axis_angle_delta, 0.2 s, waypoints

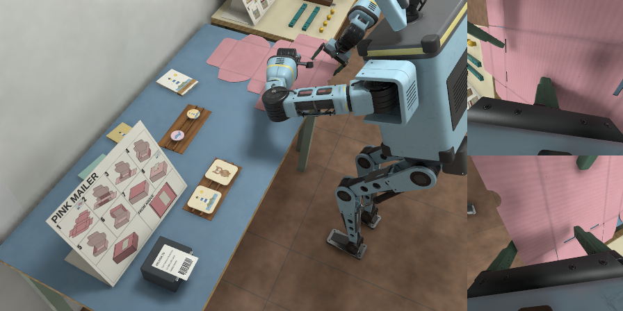R 422 -161 817, 43 9 -90, 88 18 44, 110. L 505 -33 816, 9 -58 -81, -11 81 -58, 0. Base. Camera -161 1326 2041, 38 -52 -77, -81 -59 0

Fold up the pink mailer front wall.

right position: 0.7 0.2 -0.5; rotation: 0.20 -0.98 -0.04 1.8
left position: -0.1 -0.1 -1.1; rotation: 0.76 0.65 -0.06 0.8
base: 0.0 0.0 0.0
